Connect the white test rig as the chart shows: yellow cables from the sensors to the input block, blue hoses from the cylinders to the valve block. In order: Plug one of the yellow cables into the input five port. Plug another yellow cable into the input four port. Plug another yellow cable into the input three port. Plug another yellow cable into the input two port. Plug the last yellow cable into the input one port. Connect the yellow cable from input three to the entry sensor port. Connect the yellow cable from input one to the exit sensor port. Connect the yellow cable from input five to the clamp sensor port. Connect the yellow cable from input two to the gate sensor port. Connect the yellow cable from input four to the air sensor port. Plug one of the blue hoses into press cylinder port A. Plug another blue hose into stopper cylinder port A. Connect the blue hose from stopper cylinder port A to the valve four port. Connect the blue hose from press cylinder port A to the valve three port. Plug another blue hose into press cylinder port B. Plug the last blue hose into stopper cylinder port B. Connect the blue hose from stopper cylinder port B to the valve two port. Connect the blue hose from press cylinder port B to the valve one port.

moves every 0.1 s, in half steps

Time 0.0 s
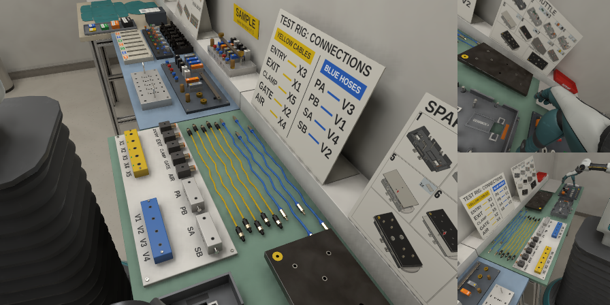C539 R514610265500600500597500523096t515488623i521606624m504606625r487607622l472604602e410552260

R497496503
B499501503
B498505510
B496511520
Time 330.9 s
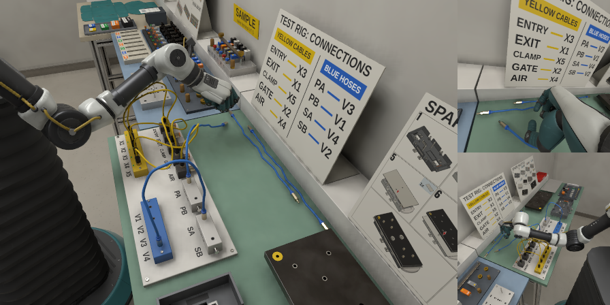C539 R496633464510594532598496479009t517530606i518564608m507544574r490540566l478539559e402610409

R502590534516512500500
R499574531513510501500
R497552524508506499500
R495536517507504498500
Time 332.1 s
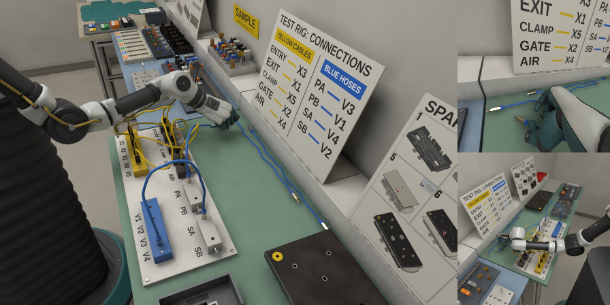C539 R497651473513590541596500471009t517530606i518564608m507544574r490540566l478539559e399611415

R495496496
hold
hold
hold
R497498503489500504500
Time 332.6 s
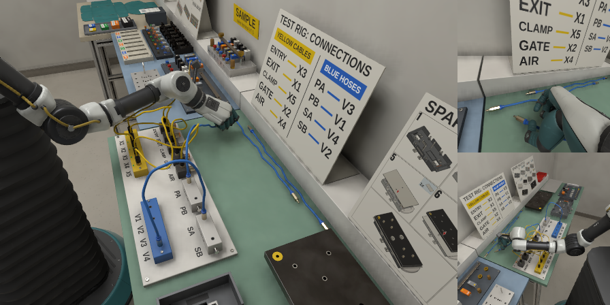C539 R496651472513590541596500471009t517530606i518564608m507544574r490540566l478539559e399611414

R498498509478500507500
R498498511472500508500
R499500510471500509500
R498502509471500509500
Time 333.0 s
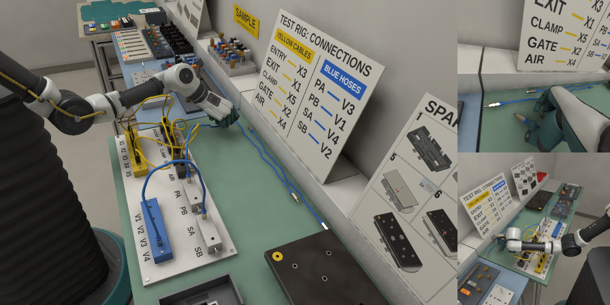C539 R496652473508596526596500471009t517530606i518564608m507544574r490540566l478539559e402608422

R498500509471500509500
R498502509471500509500
R498502509471500509500
R498502509471500509500
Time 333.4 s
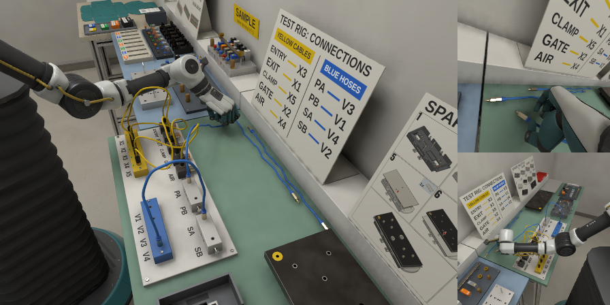C539 R496653474501600507596501471009t517530606i518564608m507544574r490540566l478539559e405601431

R499502507472500508500
R498508506482500505500
R496516505
R494518500498500499500
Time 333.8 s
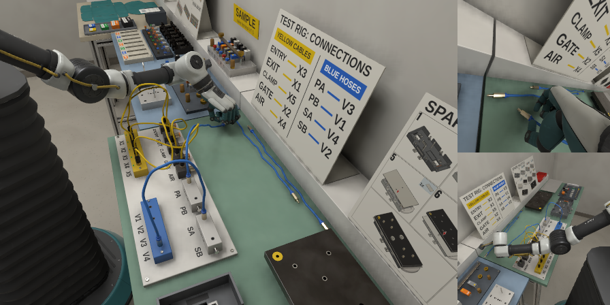C539 R496655475497600494596501471009t517530606i518564608m507544574r490540566l478539559e409595438

R497514500
R498508499
hold
hold
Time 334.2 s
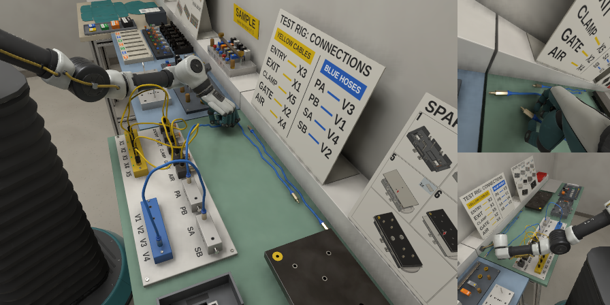C539 R496658475498600494596500471009t517530606i518564608m507544574r490540566l478539559e409595438

hold
R497496500t500505500i500495500
R497498503
Ri501495500
Ri501495500
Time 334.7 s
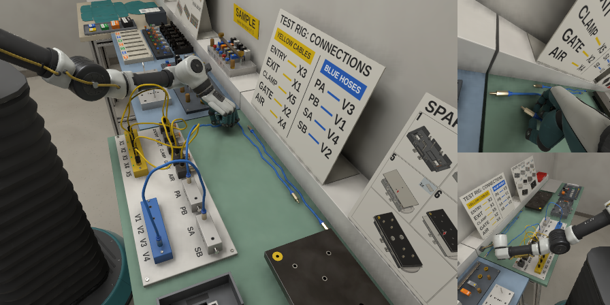C539 R496658475498600494596500471002t517534606i518560608m507544574r490540566l478539559e409594439

Rt501500499i501496498
Rt501509494i502489493m500500498r500500497l501500498
Rt502518489i503483488m500500497
R497494500t503520488i504483488m500500497r500500497l501500497
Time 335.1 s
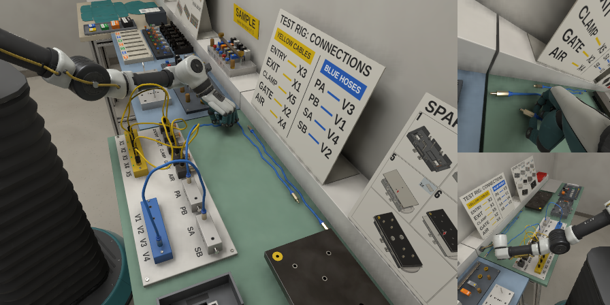C539 R496658476498600494596500471000t517535605i519556606m507544572r490540564l479539558e409594439

R497490500t503520488i504481488m500500497r500500497
R498482499t503520488m500500497r500500497l500500498
R498474499m500500497r500500497l500500498
R498466499m500500497r500500497l500500498
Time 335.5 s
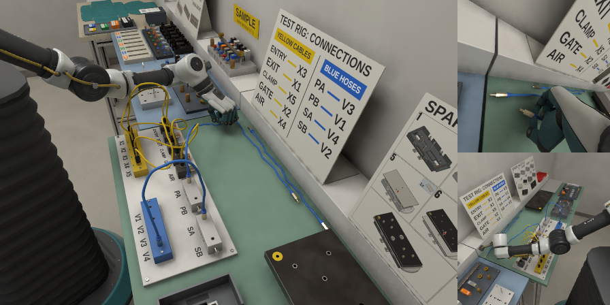C539 R496656475498600494596500471000t517536605i519556607m507544568r490540561l479540555e409595438

R497462500
R497464500m500500497r500501497l500501498
R497472500
R496480499
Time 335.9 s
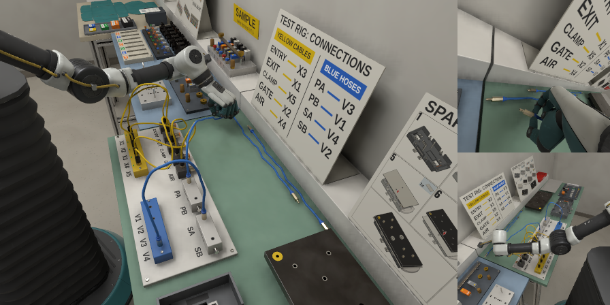C539 R496650476498600494596500471000t517536605i519556607m507544565r491541558l479540553e408595438

Rm500501498r499501499l500501498
hold
hold
R491468492487494499500r500501499
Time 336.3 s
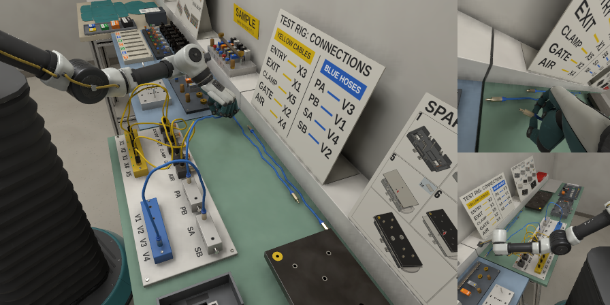C539 R496649475498600494596500471000t517536605i519556607m507545563r490542557l478541551e408596437

R480436483477486499500
R469404475469480496500
R460394467469480496500
R456386459469482496500
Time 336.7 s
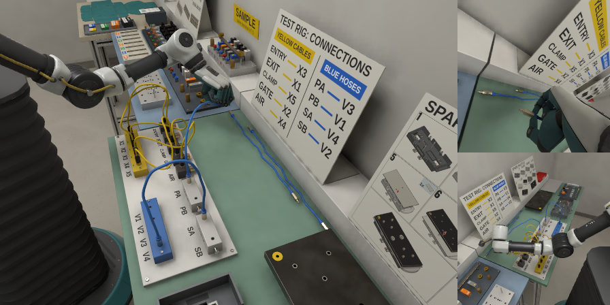C539 R492634470502597477598494482000t517536605i519556607m507545563r490542556l478541551e404599436

R454386449471486496500
R452388442477488496500
R452390434480488496500
R457398422484490494500
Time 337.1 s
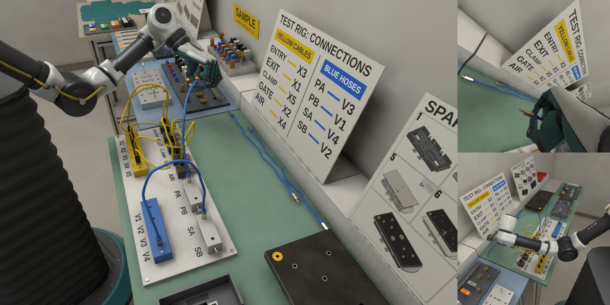C539 R483613459508592462599489493000t517536605i519556607m507545563r490542556l478541551e399604434

R461408410485492490500
R464416399485494487500
R465424395483496486500
R464432389480498483500
